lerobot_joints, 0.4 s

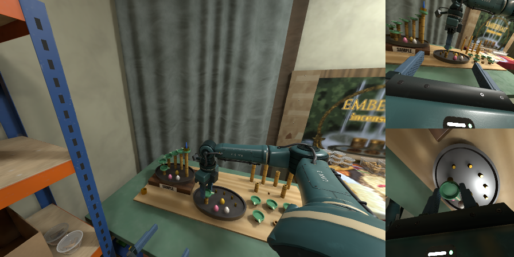R joints 85 73 -90 103 -93 85 -161, 426 -387 90, 0 0 -100, 19 -98 0, 43. L joints 27 22 -73 111 154 6 59, 344 -156 111, 33 -94 7, -94 -34 0, 110. Torso joints 360. Base. Head -38 18. Camera 103 -57 532, 75 -58 -31, -61 -79 0
{"right_j1.pos": 84.7, "right_j2.pos": 73.2, "right_j3.pos": -90.4, "right_j4.pos": 103.4, "right_j5.pos": -92.8, "right_j6.pos": 85.1, "right_j7.pos": -160.8, "right_grip.pos": 39, "left_j1.pos": 27.3, "left_j2.pos": 21.9, "left_j3.pos": -72.9, "left_j4.pos": 111.0, "left_j5.pos": 153.6, "left_j6.pos": 6.3, "left_j7.pos": 58.8, "left_grip.pos": 100, "t1.pos": 359.8, "forward.pos": 0.0, "left.pos": 0.0, "turn_left.pos": 0.0, "pan.pos": -37.9, "tilt.pos": 17.9}

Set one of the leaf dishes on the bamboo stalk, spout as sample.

{"right_j1.pos": 83.9, "right_j2.pos": 73.1, "right_j3.pos": -90.7, "right_j4.pos": 102.9, "right_j5.pos": -93.3, "right_j6.pos": 84.1, "right_j7.pos": -161.2, "right_grip.pos": 37, "left_j1.pos": 27.3, "left_j2.pos": 21.9, "left_j3.pos": -72.9, "left_j4.pos": 111.0, "left_j5.pos": 153.6, "left_j6.pos": 6.3, "left_j7.pos": 58.8, "left_grip.pos": 100, "t1.pos": 359.8, "forward.pos": 0.0, "left.pos": 0.0, "turn_left.pos": 0.0, "pan.pos": -37.9, "tilt.pos": 17.9}
